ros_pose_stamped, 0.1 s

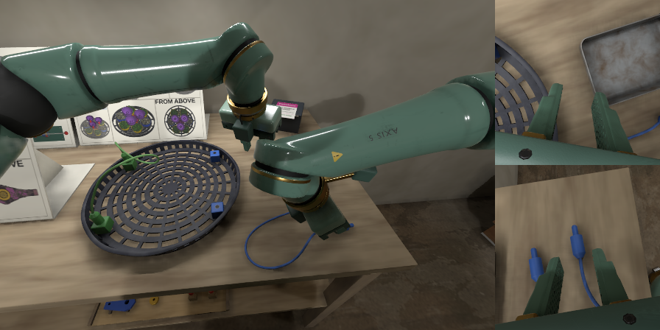R 467 -143 55, 18 -59 -79, -96 -29 0, 33. L 607 20 114, 29 -11 -95, -35 -94 0, 33. Base. Head 5 42. Camera 241 8 387, 74 6 -67, 9 -100 0
right_pose: {position: {x: 0.4668, y: -0.1433, z: 0.0549}, orientation: {x: 0.760, y: -0.563, z: 0.262, w: 0.193}}
right_gripper: {position: 0.0325}
left_pose: {position: {x: 0.6074, y: 0.0201, z: 0.1135}, orientation: {x: 0.972, y: -0.175, z: 0.152, w: 0.029}}
left_gripper: {position: 0.0328}
base: {forward: 0.0000, left: 0.0000, turn_left: 0.000}
head: {pan: 0.086, tilt: 0.732}

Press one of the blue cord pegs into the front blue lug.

right_pose: {position: {x: 0.4707, y: -0.1571, z: 0.0373}, orientation: {x: 0.760, y: -0.563, z: 0.262, w: 0.193}}
left_pose: {position: {x: 0.6076, y: 0.0197, z: 0.1132}, orientation: {x: 0.972, y: -0.175, z: 0.152, w: 0.029}}
base: {forward: -0.0001, left: -0.0002, turn_left: 0.000}
